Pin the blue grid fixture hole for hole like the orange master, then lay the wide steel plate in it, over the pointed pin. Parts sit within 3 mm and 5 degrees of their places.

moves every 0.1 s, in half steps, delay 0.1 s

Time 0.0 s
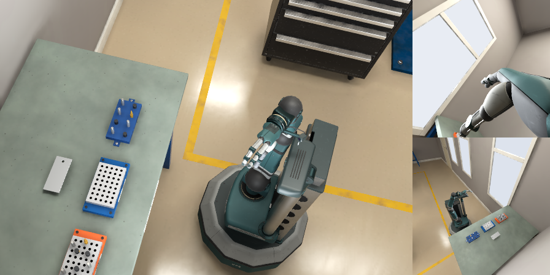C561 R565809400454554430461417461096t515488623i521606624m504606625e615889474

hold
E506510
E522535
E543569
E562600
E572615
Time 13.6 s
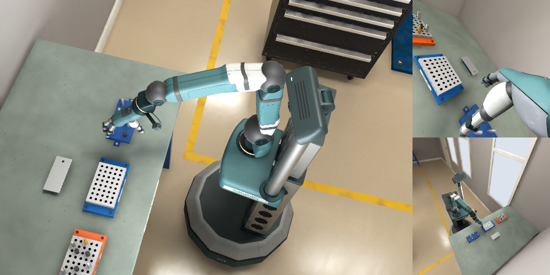C561 R463855447500600500401500487096t515488623i524605625m506606625e578788466

R497534528500506500500t500514501i500488500m500488500
R496546538500508500500t500512500i500490500m500488500
R496558548500510500500t500512500i500488500m500488500
R494566554500512500500t500512500i500488500m500488500
R494564550500512502500t500511500i500488500m500488500
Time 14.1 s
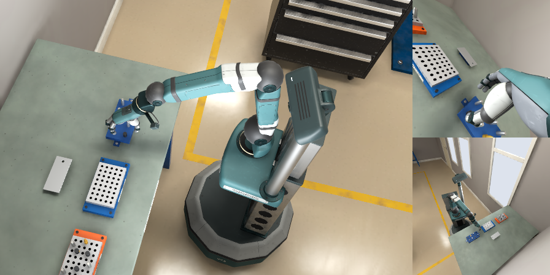C561 R462867456500600500400500494059t515509624i524581626m506585625e576788466

R496558542500510502500t500510500i500488500m500488500
R499544528t500509500i500487500m500488500
R499534516t500509500i500494500m501488500
R500520508t500510500i500494500m501495500
R500512504500500500500t500506500i500497500m500495500
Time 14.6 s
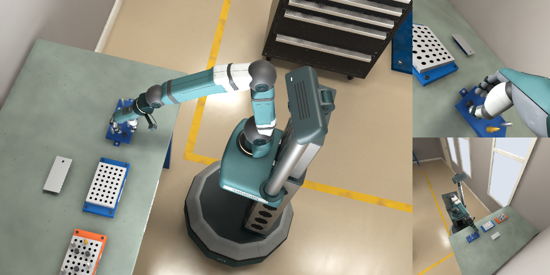C561 R461879463500600500400500500028t515523625i524566626m506566626e570789467

R500506502t500505499i499494499m500496499
Rt500503500i500499500m500497500
Rt500506499i500497499m500497499
Rt500501500i500502500m500501500
R500502502m500501500
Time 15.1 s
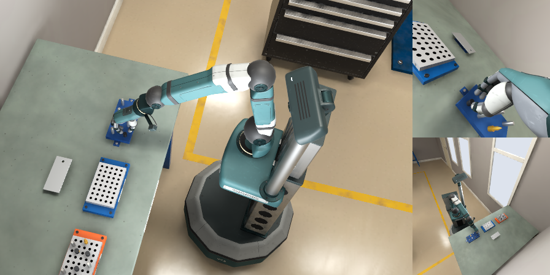C561 R461880463500600500400500500015t515532624i524561625m507562625e570789467

R498514500
R498526500
R498534498
R500534500
R502528500
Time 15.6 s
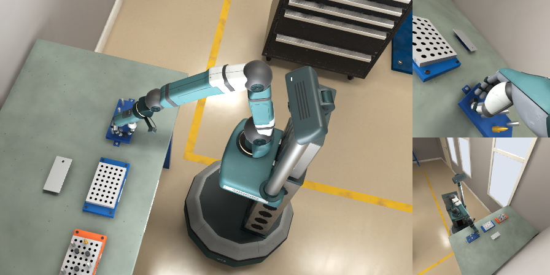C561 R461886463500600500400500500017t515531624i524563625m507563625e567789467

R500518500
R500508500
hold
hold
Rt500504500i500496500m500495500
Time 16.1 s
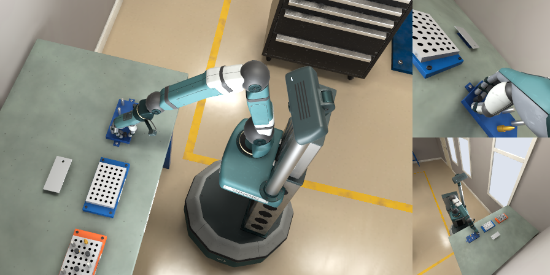C561 R461889463499600500400499500017t515530624i524563625m507563625e565790467

hold
Rt500504500i500495500m500495500
Rt500504500i500495500
Rt500499500i500495500m500501500
Rt500501500i500499500m500499500
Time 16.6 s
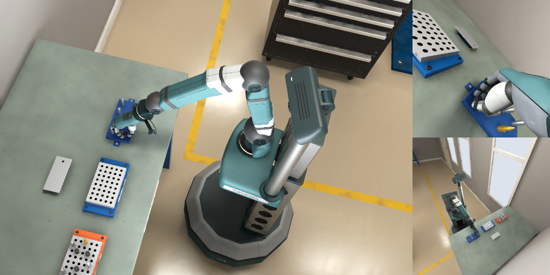C561 R461889463500600500400500500009t515534625i524558626m507559626e565790467

Rt500505499i500499499m499496499
hold
Rt500506499i499498499
Ri499497499
hold
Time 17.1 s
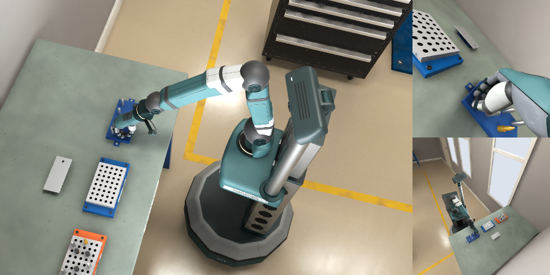C561 R461889463500600500400500500008t515535625i524557625m506558626e565790467

hold
R500486502
R500474498
R497466486500496500500t500505498m500496498
R491466468500492500500
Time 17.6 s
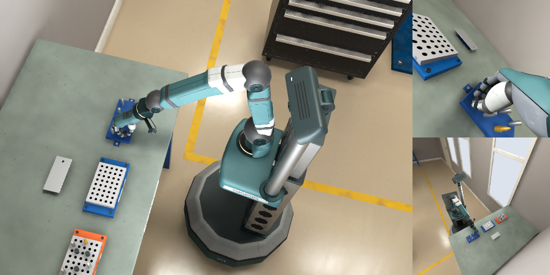C561 R461886463500600500400500500007t515535625i524557625m506558626e566790467

R486472443500488500500
R481478421500484500500t500506498
R478484403500480500500
R475486391500478500500
R475488385500478500500t500507498
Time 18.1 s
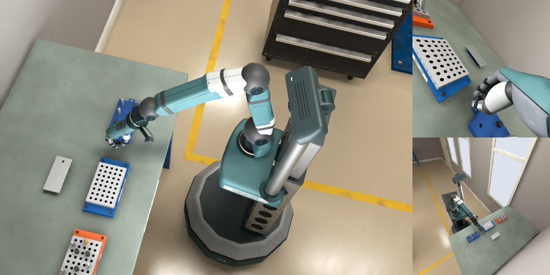C561 R457879445500600500401500486007t515535624i524557625m506558625e565790464

R475490385500478500500
R477492385498480500500
R477492387498480500500
R479496395498482500500
R482502409498484502500
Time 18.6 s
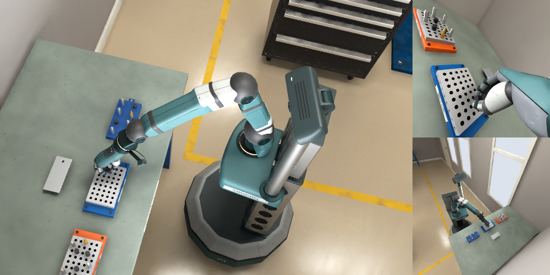C561 R450877417500600501405501468007t515535624i524557625m506558625e556793457

R487510435498490502500
R492514458498494500500
R497516478
R500514490
R502506498
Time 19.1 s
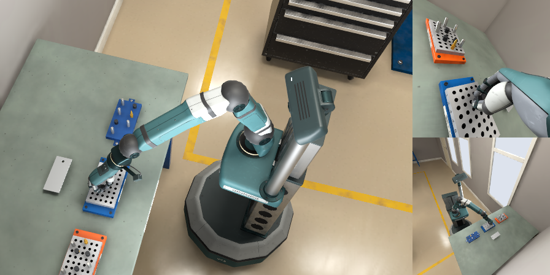C561 R448880405500600500408500462007t515535624i524557625m506558625e550797452

hold
hold
R500500498500498502500
R500504498
R500508498
R500510500
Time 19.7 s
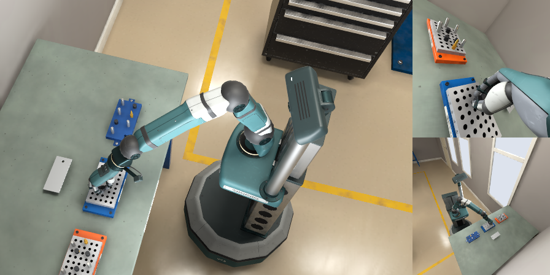C561 R448881404499600500408499461007t515535624i524557625m506558625e549797451

hold
hold
Rt499506498
hold
R502502500
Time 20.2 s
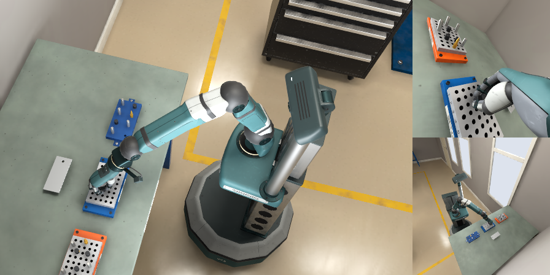C561 R448882404499600500408499461007t515535624i524557625m506558625e549797451

R502506500
R500510500
R500512502
R500510502
hold
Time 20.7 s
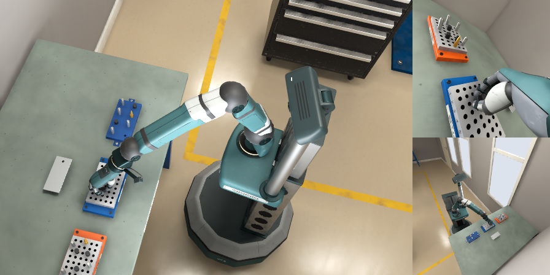C561 R448884404499600500408499461007t515535624i524557625m506558625e549798451

hold
hold
Rt500503499i500499500m500498499
Rt500499500i500499500m500499500
Rt500498500i500502500m500502500
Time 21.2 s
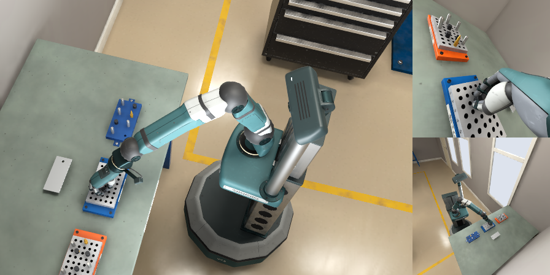C561 R448885405499600500408499461007t515535624i524557625m506558625e548798451

Rt500496500i500504500m500504500
hold
Rt500499500
R500500500
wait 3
R500488500
R500474502
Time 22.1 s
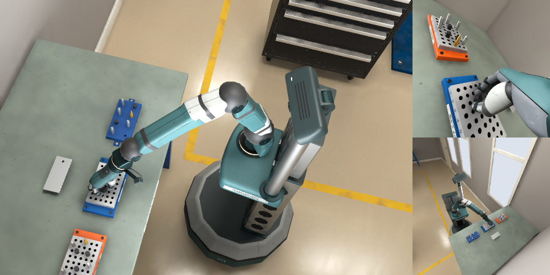C561 R448885405499600500408499461015t515532624i524561625m506562626e548798451

R501462516500502500500i500502500m500501500
R503458532500506500500t500499500
R503464558500510500500
R504476580500514498500
R506488598500518498500
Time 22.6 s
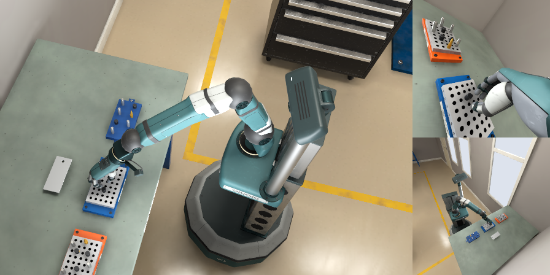C561 R448876411499600500406499465016t515531624i524562625m506563626e553795454

R505494606500520500500
R505498612500520500500
R505502614500522500500
R505504612500522500500
R505504612502522500500
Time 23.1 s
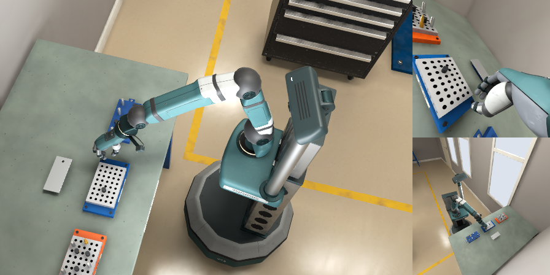C561 R450875437500600500402500482017t515531624i524563625m506563626e559792462

R505506614502522498500
R505510614502522498500
R505516608500522500500
R506522600500520500500
R504534580502516500500
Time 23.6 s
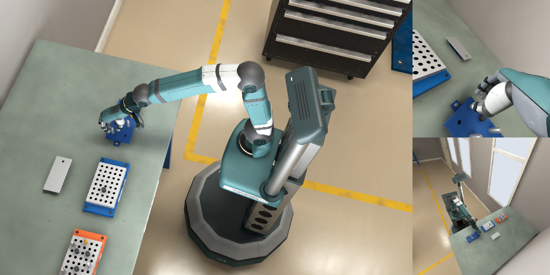C561 R451877464500600500400500502017t515531624i524563625m506563626e561791467

R502542556502510500500
R501542530
R501536512
R502524506
R500514504
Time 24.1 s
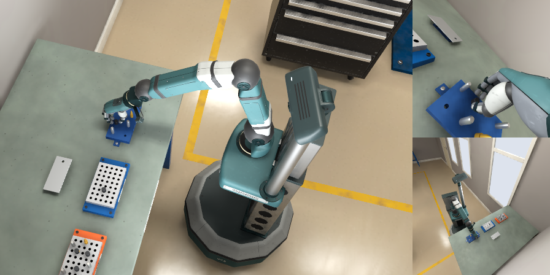C561 R451886476500600500400500510017t515531624i524563625m506563626e558792469

R500508502
hold
hold
hold
Rt500505500i500495500m501495500
hold
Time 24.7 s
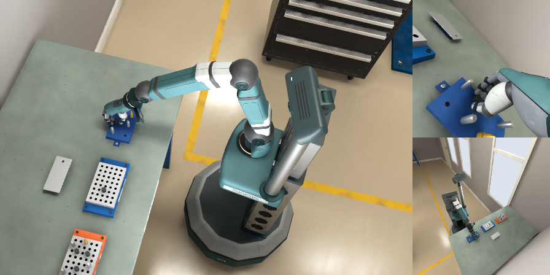C561 R451889477500600500400500510017t515531624i524562625m506563626e557793470

Ri500495500m500494500
Rt500499500i500495500m500499500
R502500500t500501500i500499500m500498499
Rt501506498i499498499m500497498
Rt501507498
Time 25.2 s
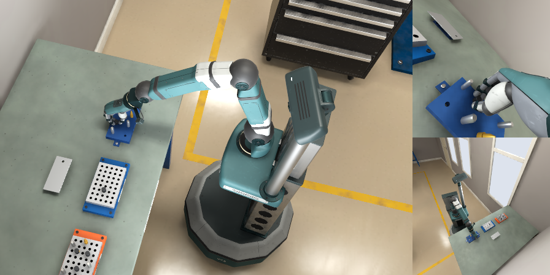C561 R451888476500600500400500510009t515533625i524557626m507558626e557792470

R500500500t501505498
R500492500t500504499
R500478500
R500460494
R501444484500498500500
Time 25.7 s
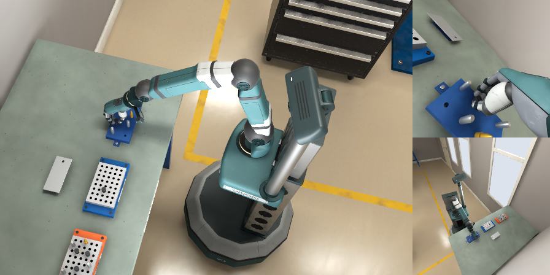C561 R451886476500600500400500510008t515534624i524558625m507558625e558792469

R502438464500492500500
R505444434500486500500
R504460408500480500500
R505478392500478500500
R505490384500476500500t500505498
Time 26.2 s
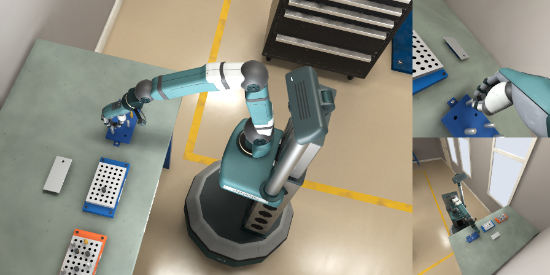C561 R452873462500600501400500498008t515534624i524558625m507558625e564790467

R505498378500476500500t500506498i500497499
R505502376498476500500
R505506376498476500500
R507510382500476500500
R507518394500480500500
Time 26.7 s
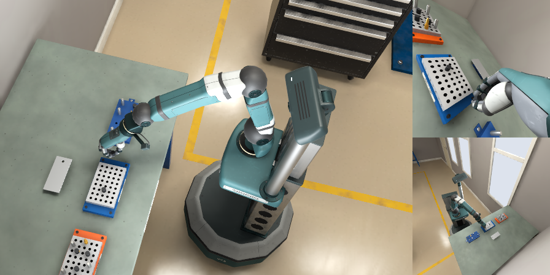C561 R454873432500600500403500477008t515535624i524557625m507558625e563791462

R506524416498484500500
R504530446498490500500
R503526470
R503520486
R502512494
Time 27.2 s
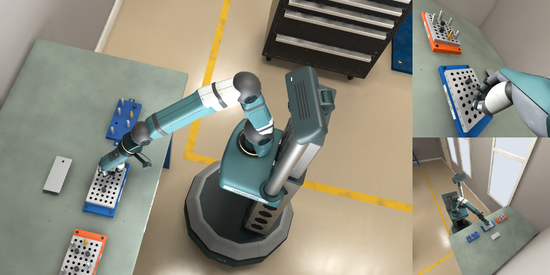C561 R455879417500600500406500467008t515535624i524557625m507558625e558792457

hold
hold
R500500500
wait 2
R500500500
R500504500
R500510500
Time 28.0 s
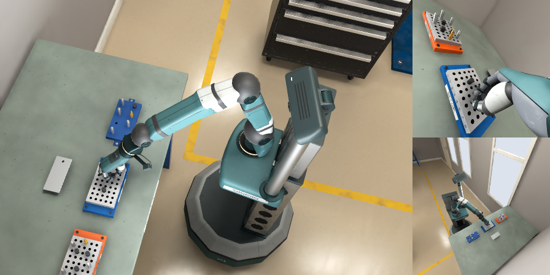C561 R455880417500600500406500467008t515535624i524557625m507558625e558793457

R500514500
R500518500
R500516500
hold
hold
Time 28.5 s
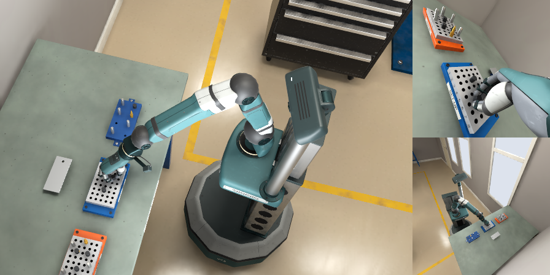C561 R455884417500600500406500467008t515535624i524557625m507558625e556793456

hold
Rt500503500i499498500m500499500
Rt500499500i500499500m500499500
Rt500498500i500502500m500502500
Rt500497500i500504500m500503500
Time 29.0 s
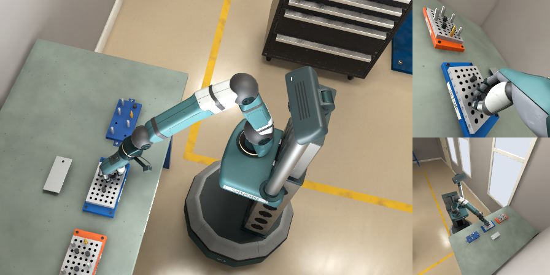C561 R455884417500600500406500467009t515533624i524557626m507558626e556793456

hold
Rt500499500i500502500m500502500
Ri500502500m500502500
hold
R500494502
R500482502
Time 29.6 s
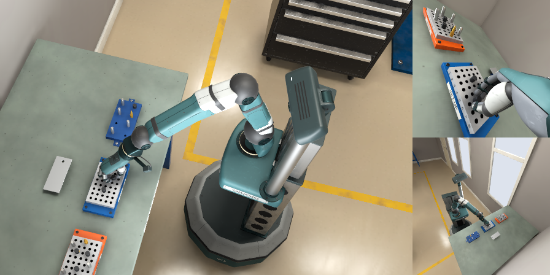C561 R455884417500600500406500467016t515532624i524562626m507563626e556793456

R503472514500502500500
R507474532500506500500
R510478556500510500500
R512486581500514500500t500499501
R516490599500518500500
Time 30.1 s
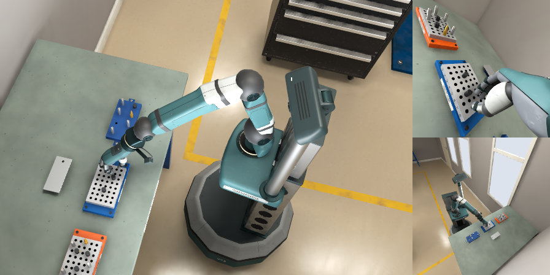C561 R456878425499600500404499472016t515532624i524563626m507563626e561792459

R519494609500522498500t500499500
R519496615500524498500
R519498617500524500500
R519498619502524500500
R517498621502526500500
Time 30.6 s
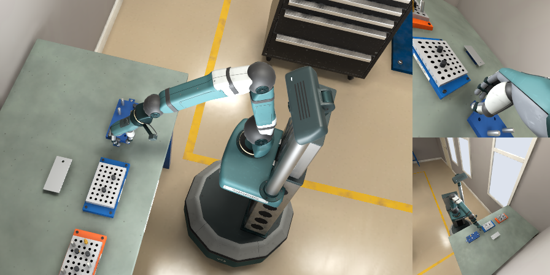C561 R461877452499600499400499492017t515530624i524563626m507563626e569789465

R517500621500526498500
R519500623500528498500
R519504621502526500500
R519510617502526500500
R517522603502522500500
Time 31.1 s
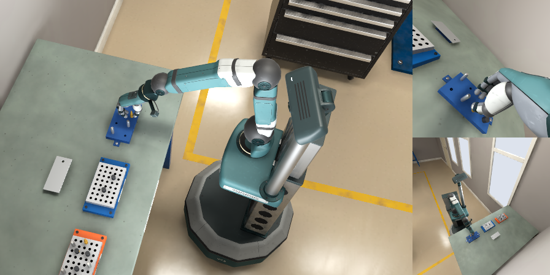C561 R465877481500600500401500516017t515530624i524563626m507563626e574788468

R512534581502518500500
R508542554502512500500
R505542528
R503534512
R502522504
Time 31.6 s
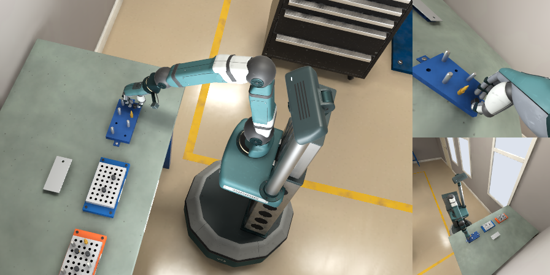C561 R467886495500600500404500527017t515530624i524563626m507563626e570789471

R500510502500500500500
hold
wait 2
Rt501505500i500494500m500494500
R500502500
Ri500493499m500494499
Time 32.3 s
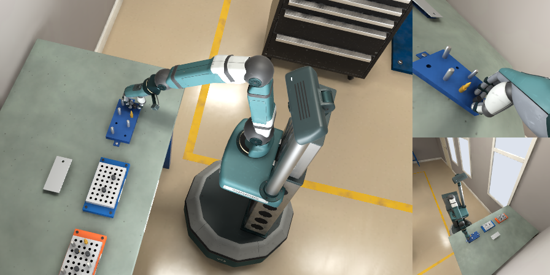C561 R467888496500600500404500527015t515531624i524562626m507562626e569789471

Rt500499500i500493499m500499499
R502500500t500502499i499498499m499498499
Rt500507498i499498499m499497499
R502492502t500506498i499500499
R500480502
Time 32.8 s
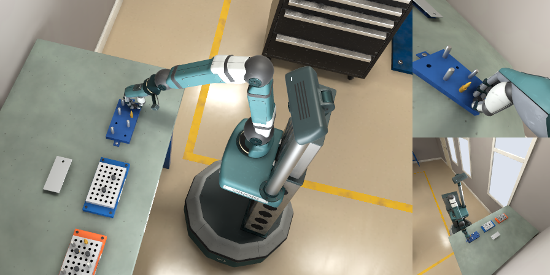C561 R467889496500600500404500527008t515534624i524556625m506558625e569789471

R498460496i499498499
R496442490500498500500
R493434472500492500500
R486440449500486500500
R477456425500482500500
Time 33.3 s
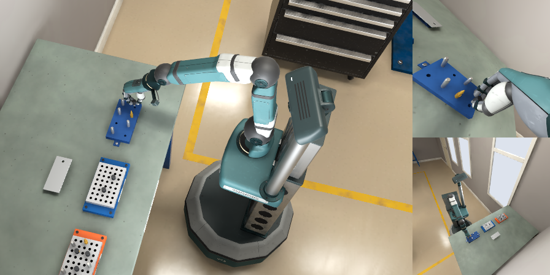C561 R467878493500600500403500525008t515534624i524557625m506558626e574788470

R470472405500478500500
R469490393500476500500t500505499i500497500m500497499
R469500387500474500500t500506499m500496499
R467506384498474500500i500497499m500496498
R467508382498476500500
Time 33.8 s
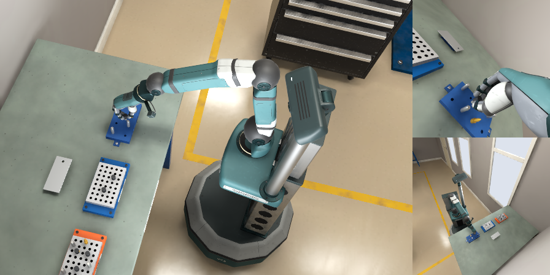C561 R460871470500600501400500505007t515534624i524556626m506558626e572788467

R467508382498476500500
R469508383498476500500
R469510385498478500500
R469512385498478502500
R471514391498480502500
